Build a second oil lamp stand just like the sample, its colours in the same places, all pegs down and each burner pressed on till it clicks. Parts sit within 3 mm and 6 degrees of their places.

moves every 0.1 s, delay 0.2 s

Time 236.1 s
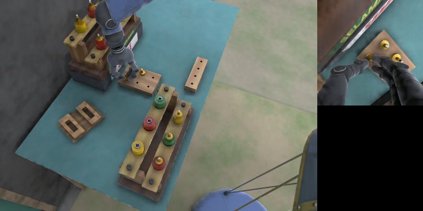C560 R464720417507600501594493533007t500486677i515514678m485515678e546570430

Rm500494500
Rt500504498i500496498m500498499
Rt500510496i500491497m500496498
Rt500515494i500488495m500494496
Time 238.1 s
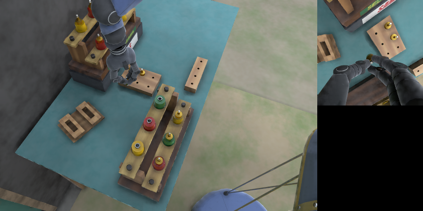C560 R470695392506600503584493554000t500490677i515513679m485504675e547552431

R512475449500487499500
R511475449500487499500
R511475449500486499500e483483483
R510476449500487499500
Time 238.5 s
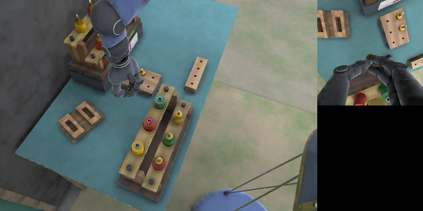C560 R475685370505600505572493569000t500490677i515513679m485504675e543545426

R510476449500487499500
R511475448499487499500
R512476448500487499500
R511476450500487499500
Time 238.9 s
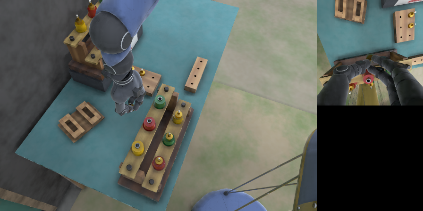C560 R480675348504600507556492583000t500490677i515513679m485504675e535537418

R511475449500487499500e479483473
R510478451500488499500e479484471
R509486457500489499500
R507495467500492499500
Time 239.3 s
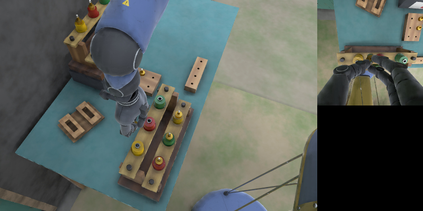C560 R485665327503600508538492592000t500490677i515513679m485504675e526530407

R504501483500496500500
R502505495
R501504499
R501501499499500500500
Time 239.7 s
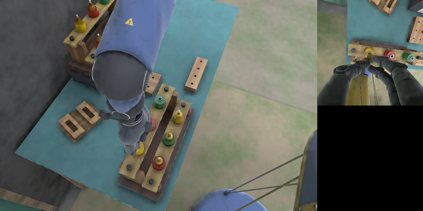C560 R488664316503600509529491595000t500490677i515513679m485504675e519527397

hold
hold
hold
hold
